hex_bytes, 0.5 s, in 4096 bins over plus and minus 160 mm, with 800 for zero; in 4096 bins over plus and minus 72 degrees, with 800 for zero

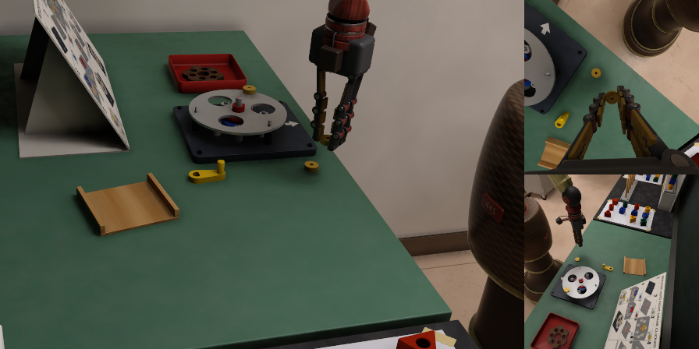R 164 586 1145, -1 100 0, 84 1 -54, 23. Camera 693, 4 51 86, 100 -9 0

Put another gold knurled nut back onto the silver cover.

9085097B1802805337E2A
